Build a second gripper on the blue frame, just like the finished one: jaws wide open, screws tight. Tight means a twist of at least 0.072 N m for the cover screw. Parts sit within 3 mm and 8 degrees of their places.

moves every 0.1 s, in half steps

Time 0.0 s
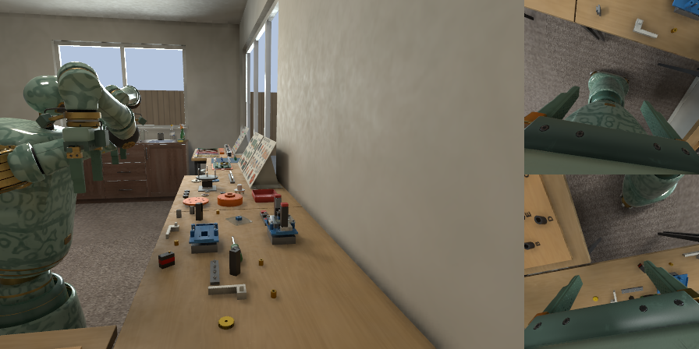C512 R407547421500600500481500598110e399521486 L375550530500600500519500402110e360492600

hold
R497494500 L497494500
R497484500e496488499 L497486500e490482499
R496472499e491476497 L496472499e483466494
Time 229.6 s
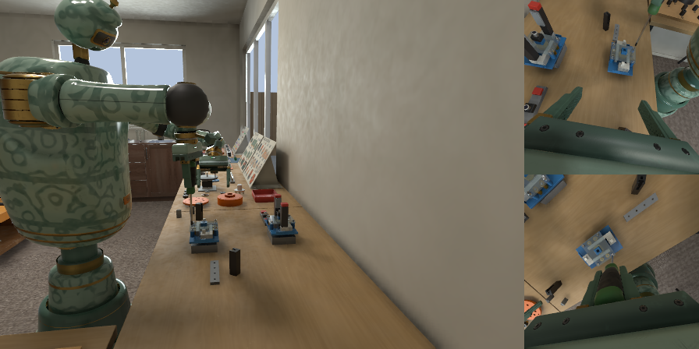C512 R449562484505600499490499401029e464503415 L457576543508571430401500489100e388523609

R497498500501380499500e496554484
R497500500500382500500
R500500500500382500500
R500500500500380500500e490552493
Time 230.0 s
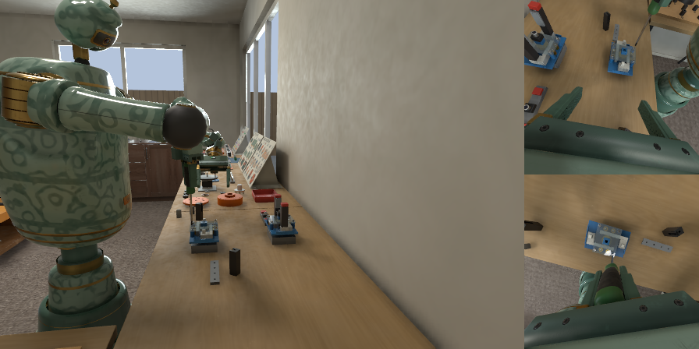C512 R449562484504600504570500429029e463514412 L457576543508571430401500489100e388523609

R497500500500380500500
R496500499500382500500
R499500499500382500500e486546503
R499502499500380500500
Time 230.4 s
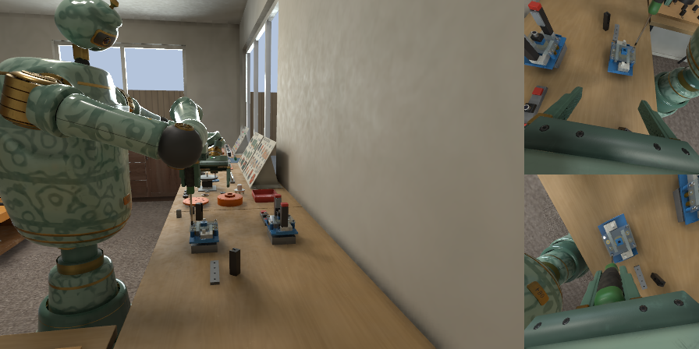C512 R449562484499600506600500509029e460525412 L457576543508571430401500489100e388523609

R499504499500388500500
R499502499500430500500
hold
hold
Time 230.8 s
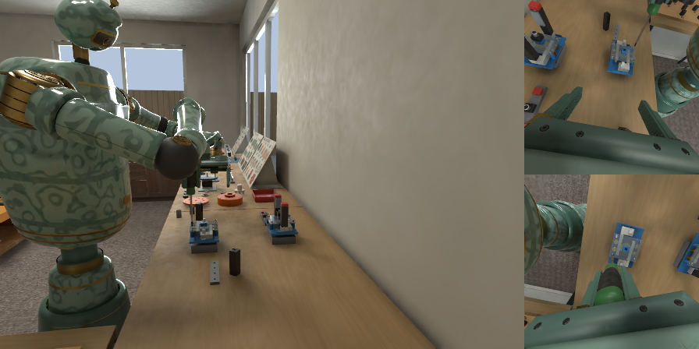C512 R449563484496600505581500558029e458530413 L457576543508571430401500489100e388523609

R500498500500500500500
hold
hold
R499508499
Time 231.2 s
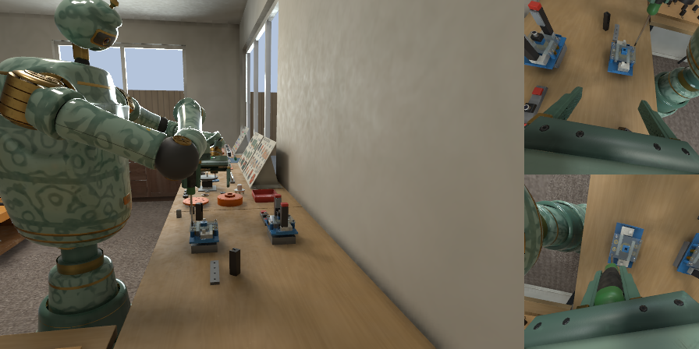C512 R449563484496600505581500559029e459529413 L457576543508571430401500489100e388523609

R499516499503510500500
R500512500503550500500e497508492
R500502500500592500500e506484491
R500500500500612500500
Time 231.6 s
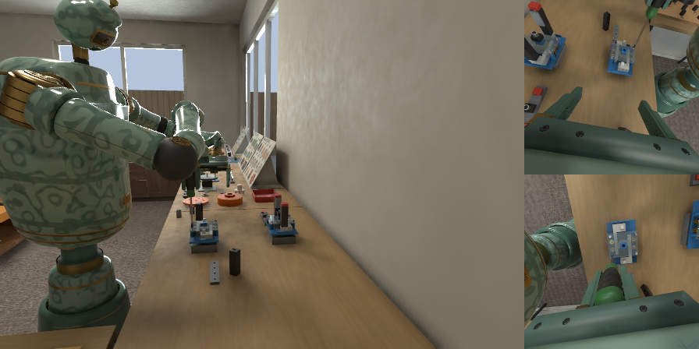C512 R449564484499600507599500517029e458530412 L457576543508571430401500489100e388523609

R500500500500616500500
R501500499500614500500
R501500499499614499500e514458506
R500500500497616500500
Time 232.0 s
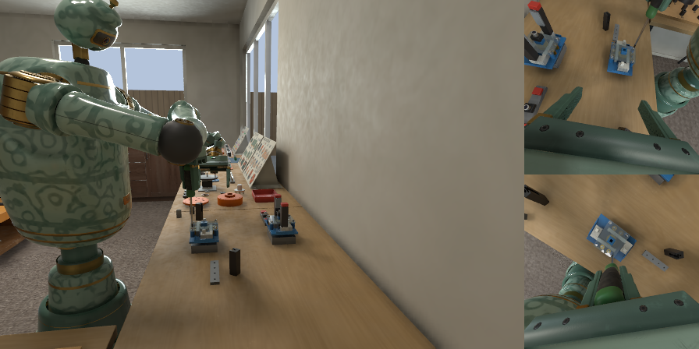C512 R449565484504600505578500437029e461521411 L457576543508571430401500489100e388523609

R500502500499616499500
R501502499500614500500
R501502499500616500500e507456513
R501500499500616500500
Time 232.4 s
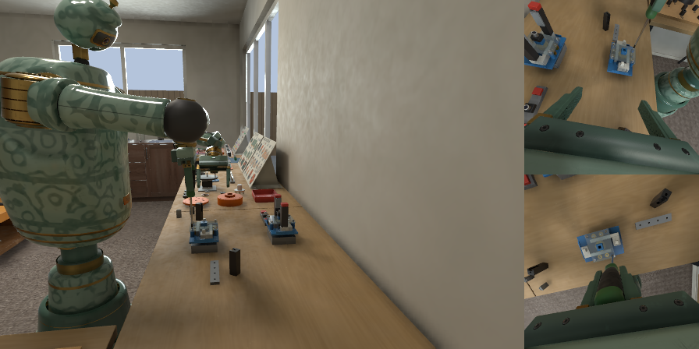C512 R449565484507600500503500400029e463510414 L457576543508571430401500489100e388523609

R500500500499614499500
R500500500497614500500
R500500500500616500500e501460513
R501500499500616500500
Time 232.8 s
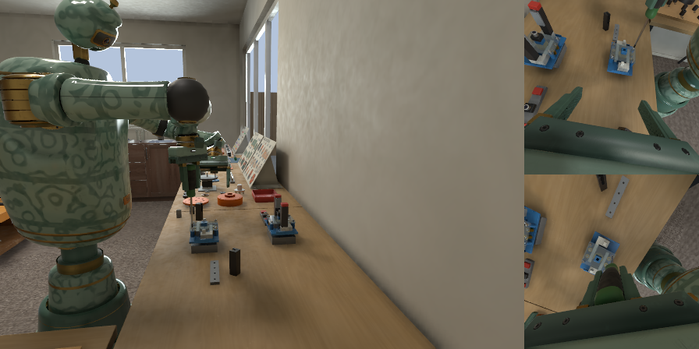C512 R449565484504600495427500432029e464500417 L457576543508571430401500489100e388523609

R500502497500616500500
R499502499500616500500
R499502499499614499500
R500500500499614499500e496468507
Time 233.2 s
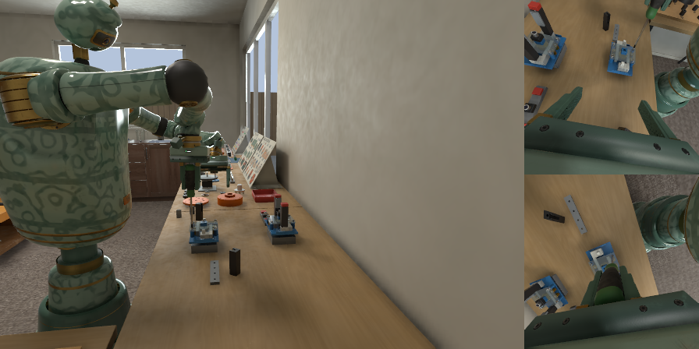C512 R449565484499600493401500510029e463491419 L457576543508571430401500489100e388523609

R501500499500616500500
R500502497500616500500
R499502499500616500500
R497502500499614499500
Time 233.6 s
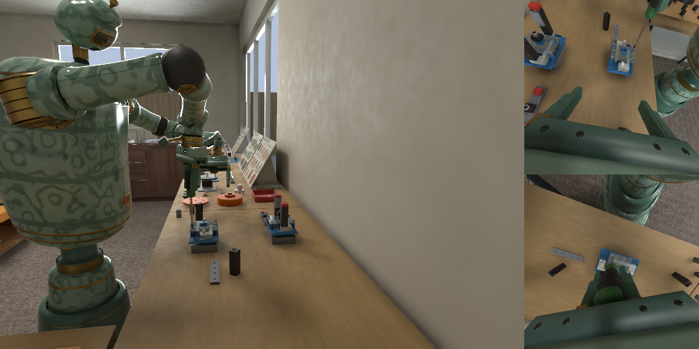C512 R449565484494600497443499582029e462484419 L457576543508571430401500489100e388523609

R497502500499614499500
R499500499500614500500
R500500500500614500500
R500500500499616501500
